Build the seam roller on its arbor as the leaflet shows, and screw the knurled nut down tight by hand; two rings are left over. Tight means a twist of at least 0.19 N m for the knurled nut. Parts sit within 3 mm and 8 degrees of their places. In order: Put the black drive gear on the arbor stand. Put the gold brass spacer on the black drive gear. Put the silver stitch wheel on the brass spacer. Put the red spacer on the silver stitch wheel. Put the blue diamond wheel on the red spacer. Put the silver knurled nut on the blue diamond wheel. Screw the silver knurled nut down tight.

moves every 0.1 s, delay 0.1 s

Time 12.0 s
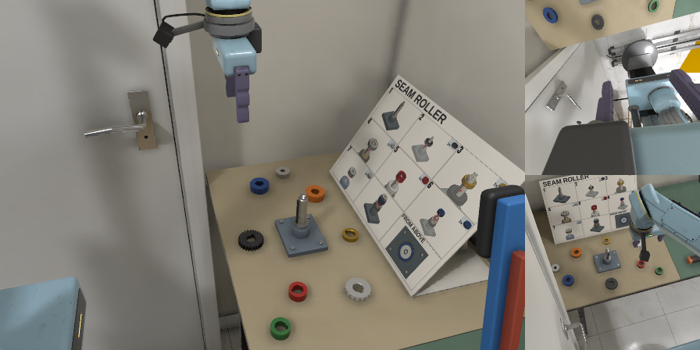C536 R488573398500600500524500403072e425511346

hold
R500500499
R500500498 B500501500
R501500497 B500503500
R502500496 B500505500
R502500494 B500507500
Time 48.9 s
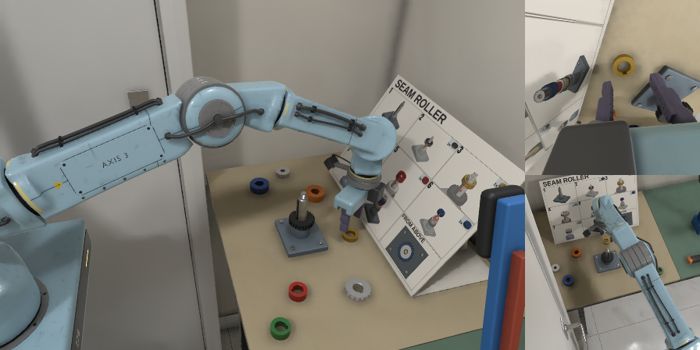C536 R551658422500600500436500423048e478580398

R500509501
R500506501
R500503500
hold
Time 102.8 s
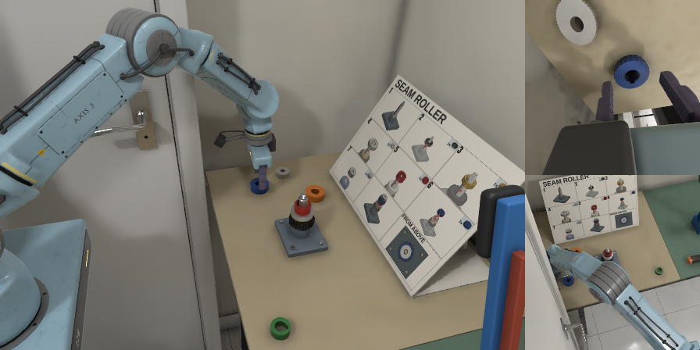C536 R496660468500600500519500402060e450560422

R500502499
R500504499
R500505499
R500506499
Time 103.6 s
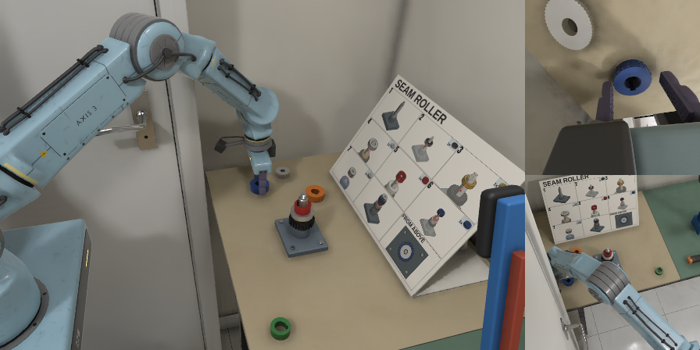C536 R496665467500600500519500402060e451562423

R500506500
R500504500
hold
hold
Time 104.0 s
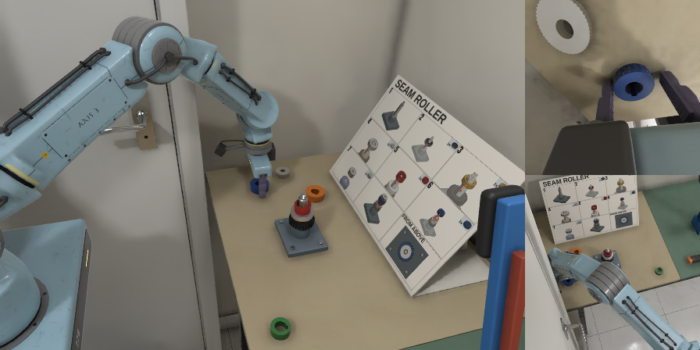C536 R496667467500600500519500402060e452563423

R500500500500500500460
R500500500500500500460
R500500500500500500460
R500500500500500500460
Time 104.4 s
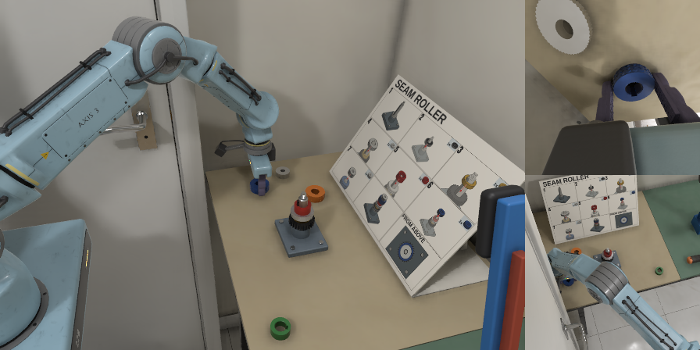C536 R496667467500600500519500402048e452563423

R500500500500500500490
R500500500500500500490
R500500500500500500490
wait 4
R500498500
R500495500
R501492499
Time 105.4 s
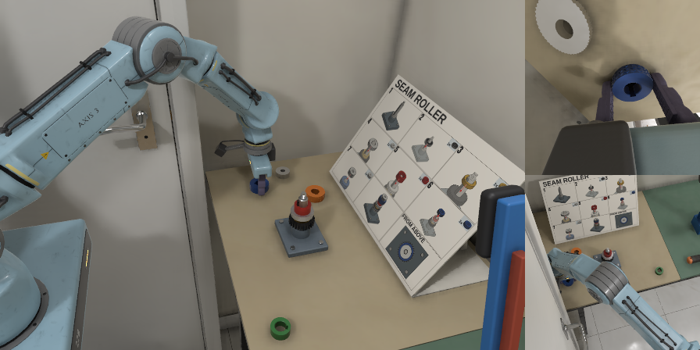C536 R496666467500600500519500402048e452563423

R500490499
R500489500
R500487500
R500486500
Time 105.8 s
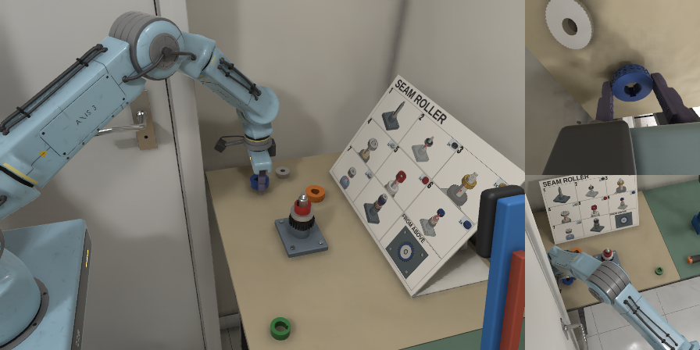C536 R496662467500600500519500402048e451560422

R500486500
R500488499
R500488498
R501488497
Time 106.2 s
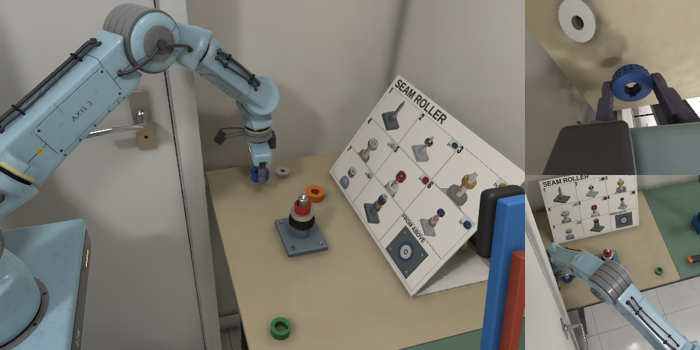C536 R496657467500600500519500402048e449556420

R502488497
R503487496500499500500
R502487496
R503487496
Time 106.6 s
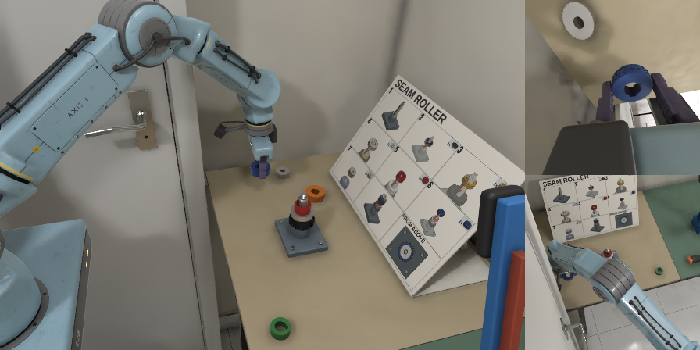C536 R497651465500600500519500402048e449553418

R503487495
R504487493
R503488492
R503490491
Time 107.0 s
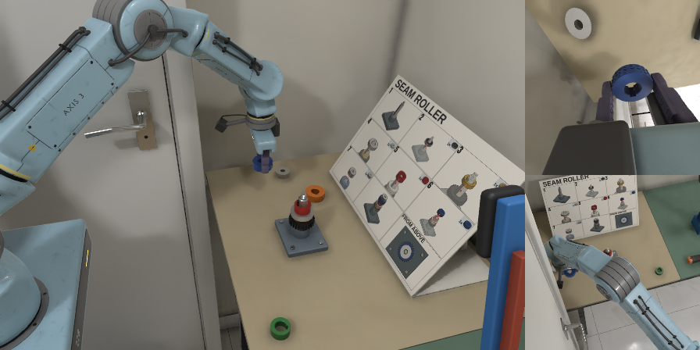C536 R498646463500600500519500402048e449550416

R503490491500499500500
R504489492
R505490493
R505490493
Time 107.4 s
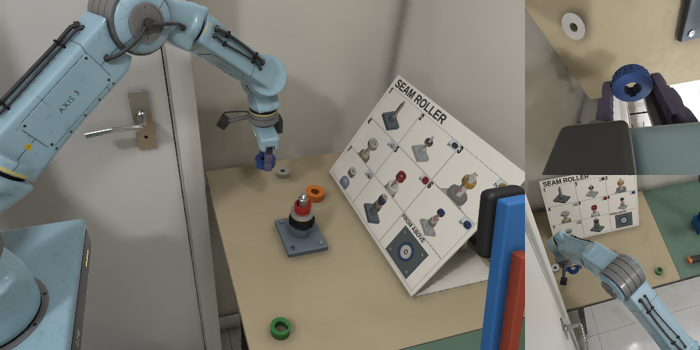C536 R500642459500600500520500402048e449546413

R504490492
R504491491
R505492491
R505491491
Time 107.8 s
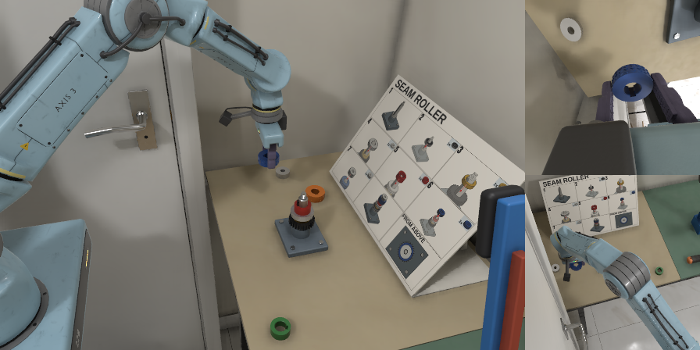C536 R502638455500600500520500402048e449544410

R505491491500499500500
R505491490
R506493490
R506493490
